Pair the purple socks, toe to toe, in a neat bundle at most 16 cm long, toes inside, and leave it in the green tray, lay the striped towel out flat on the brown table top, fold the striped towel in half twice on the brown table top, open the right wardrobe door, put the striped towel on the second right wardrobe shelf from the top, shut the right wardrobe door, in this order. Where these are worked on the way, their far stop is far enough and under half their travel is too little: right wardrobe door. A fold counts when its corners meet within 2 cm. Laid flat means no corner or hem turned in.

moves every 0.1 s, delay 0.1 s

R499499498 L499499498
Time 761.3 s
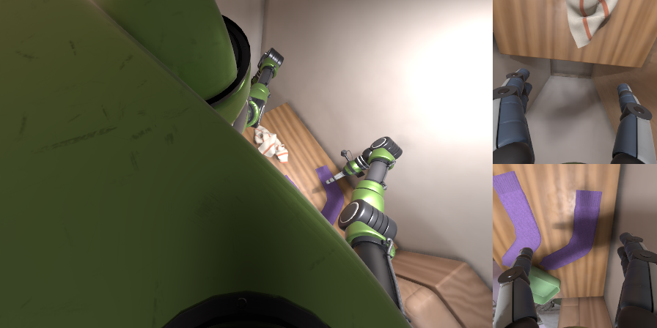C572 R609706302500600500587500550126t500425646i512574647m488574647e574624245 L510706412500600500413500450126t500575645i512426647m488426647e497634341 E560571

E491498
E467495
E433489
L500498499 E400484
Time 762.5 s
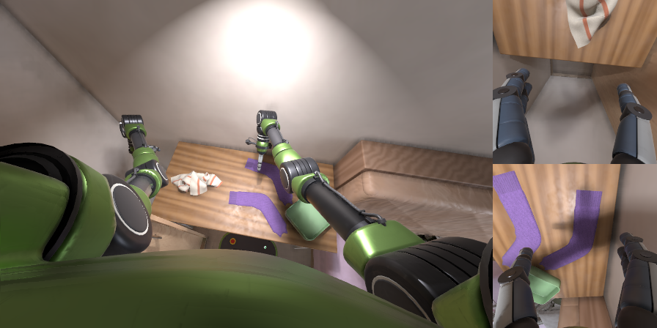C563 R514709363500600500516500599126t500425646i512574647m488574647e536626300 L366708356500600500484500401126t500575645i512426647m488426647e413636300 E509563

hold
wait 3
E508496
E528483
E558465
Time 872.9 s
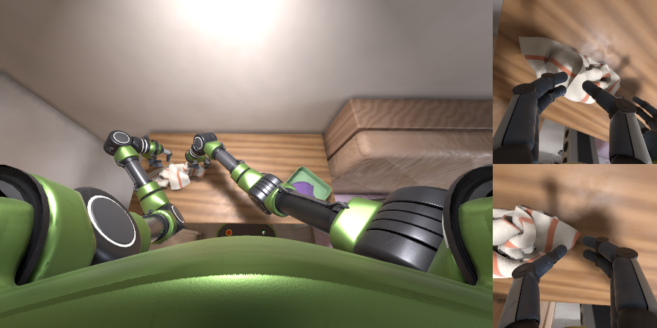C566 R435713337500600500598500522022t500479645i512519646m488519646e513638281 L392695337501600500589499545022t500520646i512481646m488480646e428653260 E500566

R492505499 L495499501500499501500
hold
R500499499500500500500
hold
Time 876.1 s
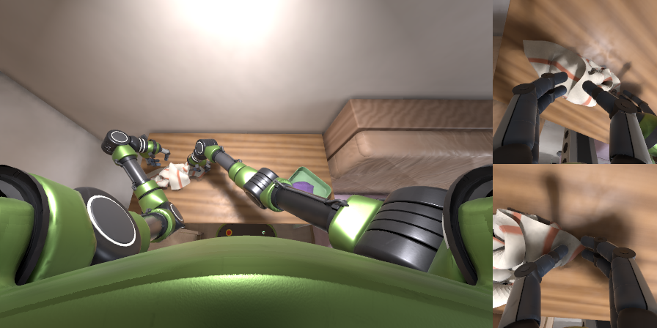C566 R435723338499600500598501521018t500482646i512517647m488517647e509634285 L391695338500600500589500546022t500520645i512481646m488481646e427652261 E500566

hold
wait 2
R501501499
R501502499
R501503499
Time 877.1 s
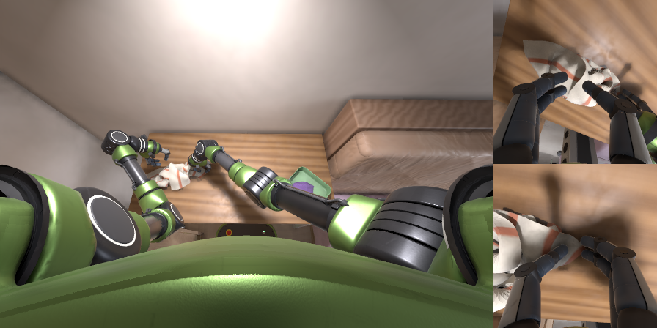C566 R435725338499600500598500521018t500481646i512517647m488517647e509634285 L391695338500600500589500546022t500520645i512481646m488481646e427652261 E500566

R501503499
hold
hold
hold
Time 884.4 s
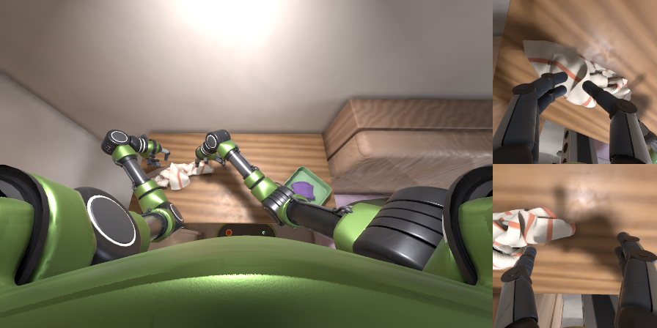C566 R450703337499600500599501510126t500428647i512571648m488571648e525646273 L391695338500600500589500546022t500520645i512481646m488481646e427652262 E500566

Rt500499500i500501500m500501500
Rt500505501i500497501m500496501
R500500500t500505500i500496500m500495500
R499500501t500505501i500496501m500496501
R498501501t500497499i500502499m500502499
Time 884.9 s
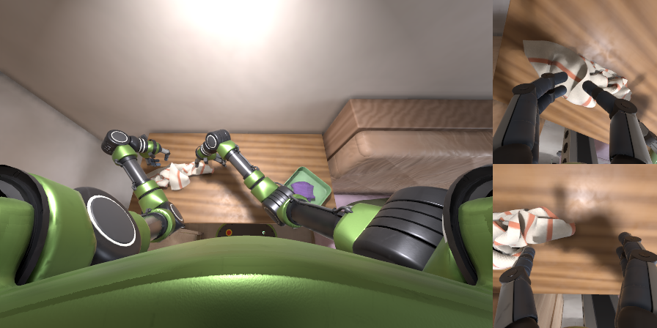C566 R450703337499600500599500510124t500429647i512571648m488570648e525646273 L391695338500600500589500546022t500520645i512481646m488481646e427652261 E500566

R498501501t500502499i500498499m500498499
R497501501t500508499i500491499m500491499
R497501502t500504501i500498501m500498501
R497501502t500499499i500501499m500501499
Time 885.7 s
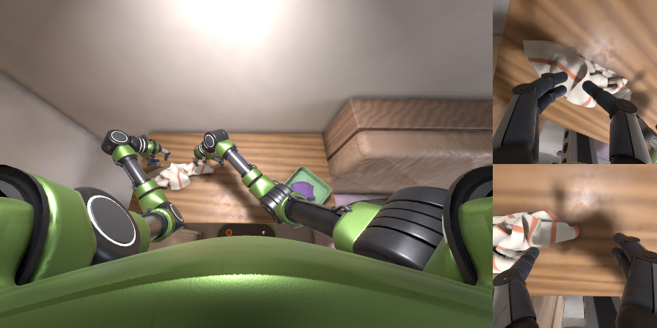C566 R448705338500600500600500510107t500437646i512562647m488562647e523645275 L391695338500600500589500546022t500520645i512481646m488481646e427652261 E500566

R495504500t500503500i500497500m500497500
R495504500t500509500i500493500m500493500
R495505499t500504500i500496500m500496500
R495505499t500510500i500490500m500490500
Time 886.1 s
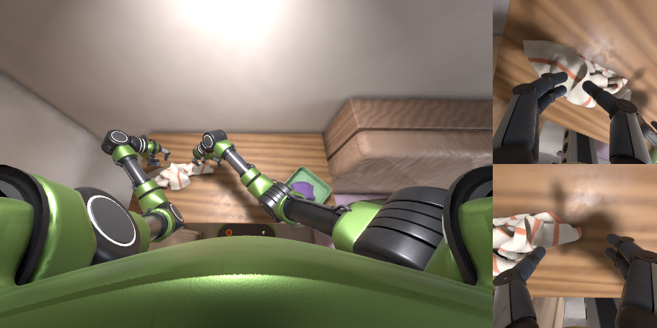C566 R446706339500600500600500509090t500446646i512554647m488553647e522644276 L391695338500600500589500546022t500520645i512481646m488481646e427652261 E500566

R495505499t500502500i500499500m500498500
R495506499t500508500i500494500m500494500
R495507499t500504500m500496500
R495508499t500511500i500488500m500488500
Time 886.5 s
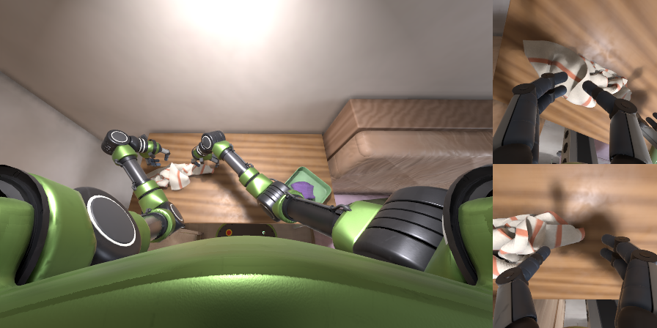C566 R444708339500600500600500509076t500454646i512547647m488546647e520643277 L391695338500600500589500546022t500520645i512481646m488481646e427652261 E500566

R495508500t500510500i500488500m500488500
R495510500t500511500i500488500m500488500
R494513500t500505500i500495500m500495500
R493517500500501500500t500506500i500495500m500495500
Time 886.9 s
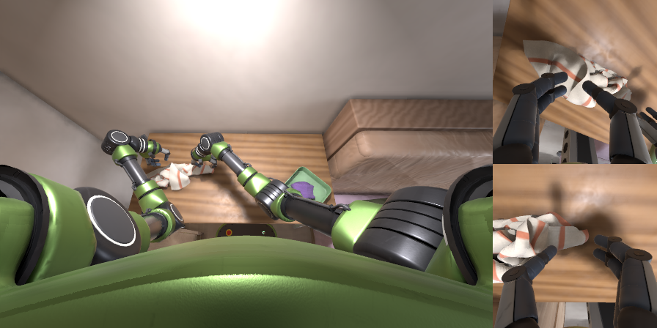C566 R442711339500600500600500509052t500465646i512535647m488534647e519642278 L391695338500600500589500546022t500520645i512481646m488481646e427652261 E500566

R494520499t500503499i500498499m500498499
R496521499t500510498i500493499m500493499
R499521498t500501500i500499500m500499500
R500518499t500507498i500495499m500495499
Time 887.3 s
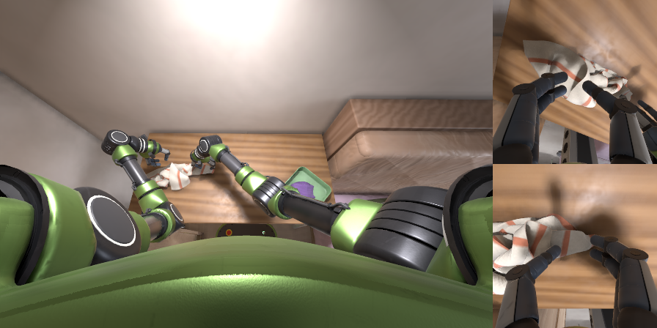C566 R440717339500600500600500509041t500471645i512530646m488529646e516640280 L391695338500600500589500546022t500520645i512481646m488481646e427652261 E500566

R501515499t500497501i500499501m500500501
R501511499i500499500
R501507499
Rm500501500
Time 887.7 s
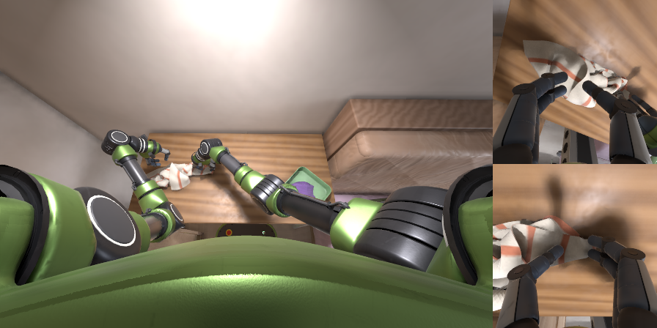C566 R440722339500600500600500509037t500473645i512528647m488527647e515639281 L391695338500600500589500546022t500520645i512481646m488481646e427652261 E500566

hold
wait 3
R501500499
R501502499
R501503499
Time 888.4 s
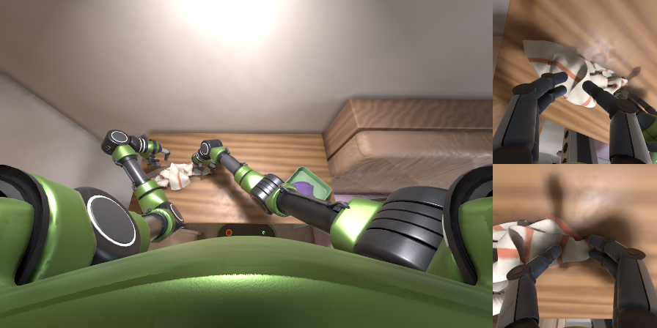C566 R440723339500600500600500509039t500471646i512528646m488528647e514639281 L391695338500600500589500546022t500520645i512481646m488481646e427652261 E500566

R501503499
R501504499
R501504499
R501504499
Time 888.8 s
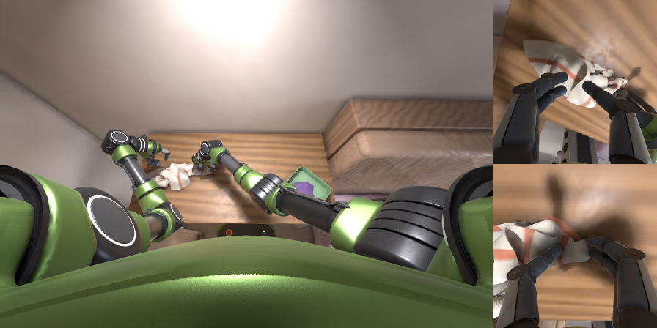C566 R440725339500600500600500509039t500471646i512528646m488528647e514639282 L391695338500600500589500546022t500520645i512481646m488481646e427652261 E500566

R501504499
hold
R502503499t500499500
hold
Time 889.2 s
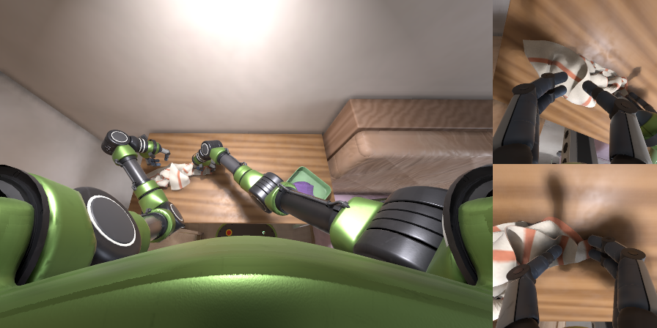C566 R439725339499600500600501508039t500472645i512528646m488528646e513638283 L391695338500600500589500546022t500520645i512481646m488481646e427652262 E500566

Rt500498500
R502502499
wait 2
Rt500500501
R501502499t500507499i500495499m500495499
Rt500513497i500490498m500490498
Rt500515495i500488497m500488497
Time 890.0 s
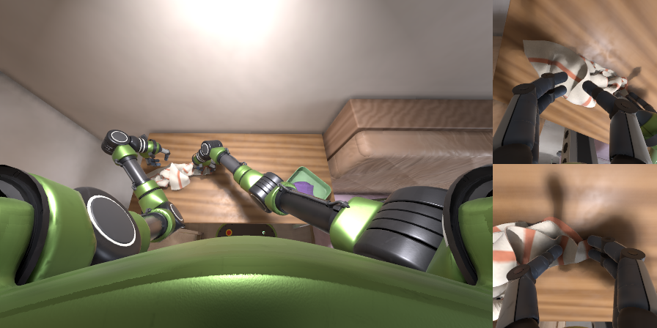C566 R439725339499600500600501508035t500474645i512526646m488526646e513638283 L390695338500600500589500546022t500520645i512481646m488481646e427652262 E500566

Rt500514495i500488497m500488497
R501501499t500508498i500492499m500492499
R501501499t500501502i500498501m500497501
R500501499t500497503i500501502m500501502
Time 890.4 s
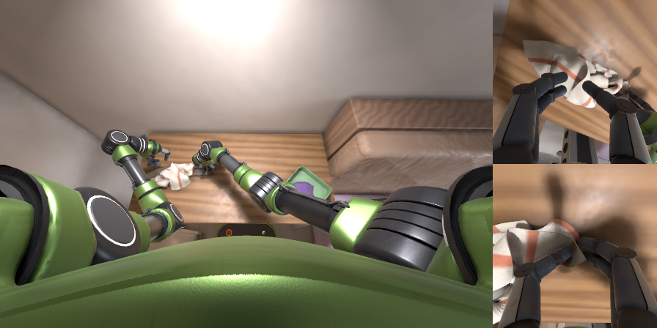C566 R440726339500600500600500508008t500489640i512513643m488514643e513638283 L391695338500600500589500546022t500520645i512481646m488481646e427652261 E500566

Rt500496503i500502502
R501502498t500496502m500502502
Rt500496502i500501501
Rt500495502i500503501m500503502
R501503499t500492503i500505501m500506502
Rt500491503i500507501m500507502
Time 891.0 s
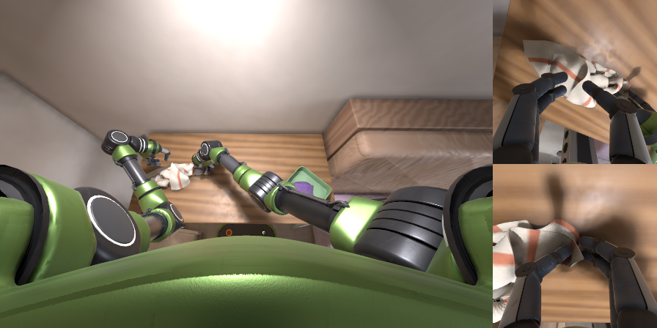C566 R439726339500600500600500508011t500486643i512515646m488515645e513638283 L390695338500600500589500546022t500520645i512481646m488481646e427652262 E500566

R501502498t500490503i500507501m500508502
R502502498t500490503i500506501m500508502
Rt500490502m500508501
Rt500490502i500501500m500507502
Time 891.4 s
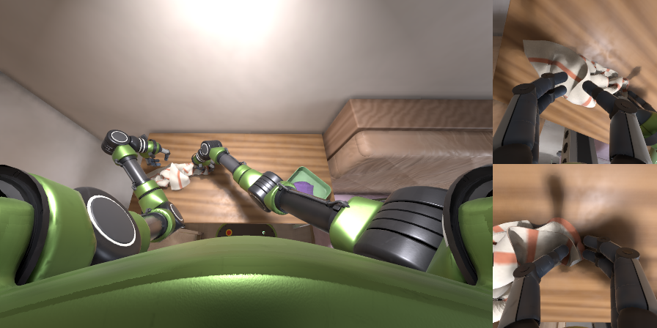C566 R439725340499600500600501508022t500482644i512522647m488519646e513638283 L390695339500600500589500546022t500520645i512481646m488481646e427652262 E500566

Rt500497501i500499500m500502501
R501502498t500505499i500495498m500496499
Rt500513497i500490498m500490498
Rt500518494i500486496m500486496
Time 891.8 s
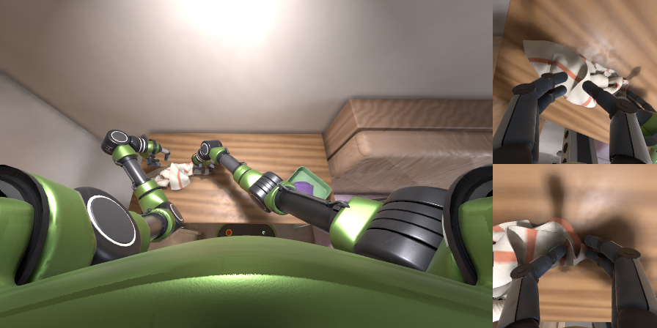C566 R439725340499600500600501508027t500478645i512522647m488522646e513638283 L390695338500600500589500546022t500520645i512481646m488481646e427652262 E500566

Rt500518492i500486495m500486495
Rt500512496i500490497m500490497
R501500499t500503500i500497500m500496500
R501501499t500499502i500500501m500499501
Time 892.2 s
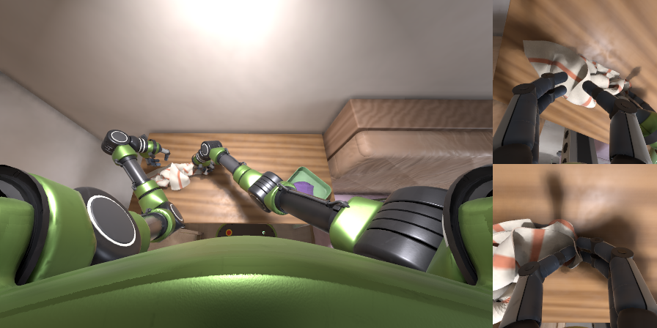C566 R439726339500600500600500509000t500493640i512511643m488511643e513638283 L391695338500600500589500546022t500520645i512481646m488481646e427652261 E500566

R501502499t500497502i500501501m500500501
Rt500497502i500502501m500501501
Rt500496503i500503502m500502502
Rt500496503m500503502
Rt500496502
R501502498t500495502i500503501
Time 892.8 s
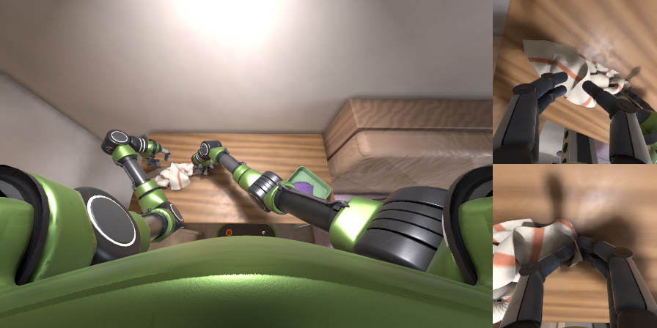C566 R439726339500600500600500509003t500491643i512512645m488512645e513637283 L390695338500600500589500546022t500520645i512481646m488481646e427652262 E500566

Rt500494502i500502501
hold
R501502498t500496502i500503501m500503501
Rt500503500i500498500m500498500
R500502498t500509497i500493498m500493498
Rt500513494i500489496m500489496
Rt500516492i500486495m500486495
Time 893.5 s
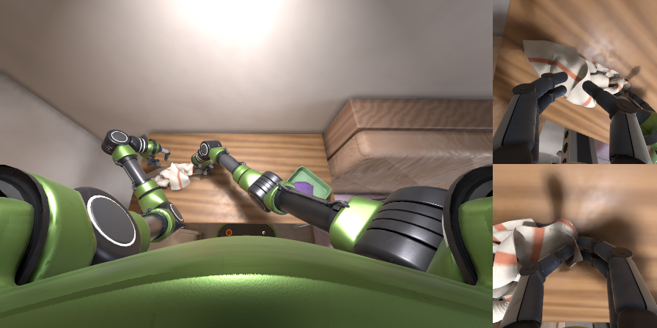C566 R438726339500600500600500508002t500492643i512511645m488511645e512637283 L390695338500600500589500546022t500520645i512481646m488481646e427652262 E500566

hold
R501502498t500516491i500486494m500487494
Rt500517491i500486494m500486494
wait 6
R501498499
R502496499
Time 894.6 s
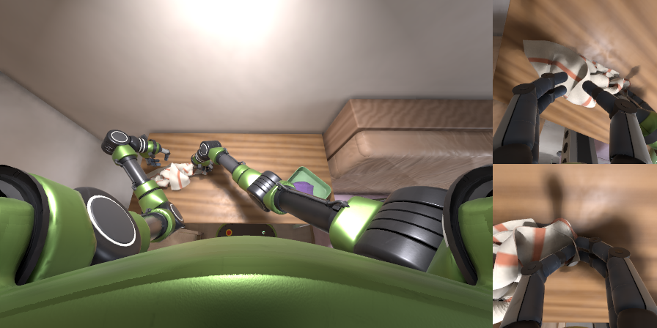C566 R438726339500600500600500509000t500493643i512509645m488509644e512637283 L390695338500600500589500546022t500520645i512481646m488481646e427652262 E500566

R502492499
R503487499i500486494
R503483499t500517491m500486494
R504481498
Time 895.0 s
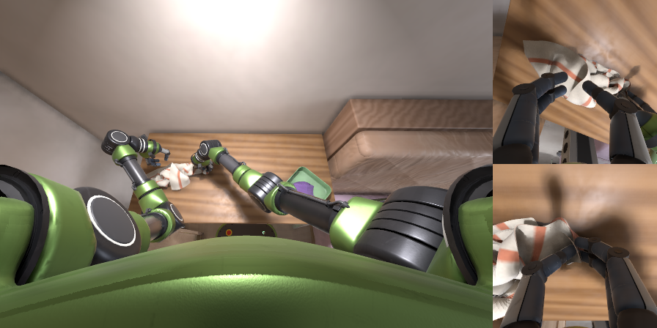C566 R439724339500600500600500509000t500495642i512508645m488509645e513638282 L391695338500600500589500546022t500520645i512481646m488481646e427652261 E500566

R504481498
R504481498
R504484499m500485494
R504488499
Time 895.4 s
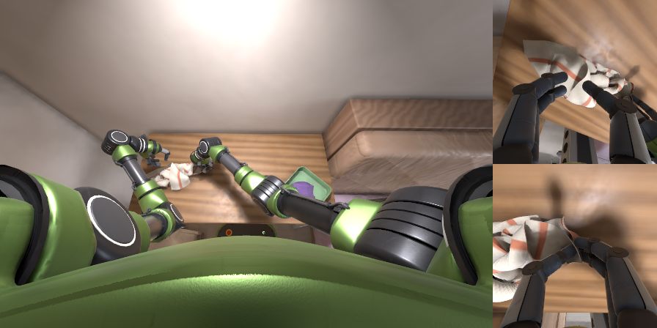C566 R439718339500600500600500509000t500495642i512508645m488509645e516640280 L391695338500600500589500546022t500520645i512481646m488481646e427652261 E500566

hold
Ri500486494
hold
hold
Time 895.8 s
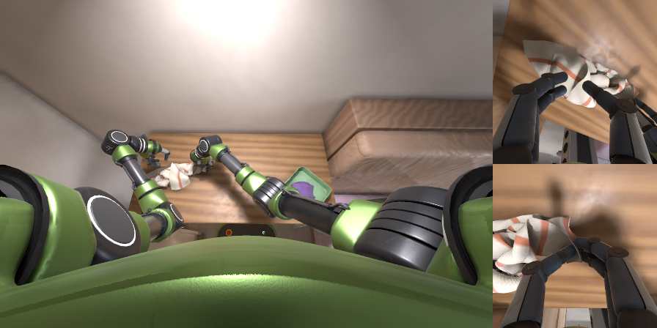C566 R440716339500600500600500509000t500495642i512508645m488508645e517641279 L391695338500600500589500546022t500520645i512481646m488481646e427652261 E500566

R504495499t500517491m500485493
R508491499i500486493
R514486498500501500500
R518482498500502500500
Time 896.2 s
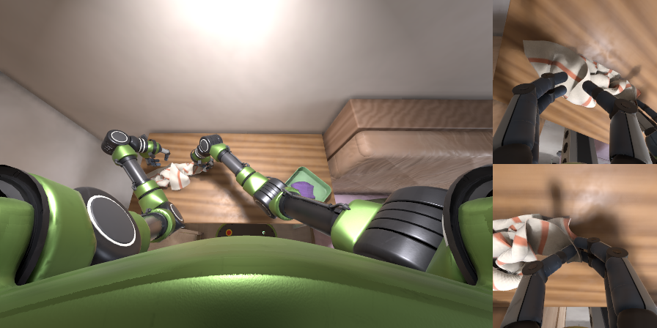C566 R441714339500600500600500508000t500495642i512507645m488508645e518641279 L391695338500600500589500546022t500520645i512481646m488481646e427652261 E500566

R522478498500503500500
R524475497500503500500
R527475497500503500500
R529476496500503499500
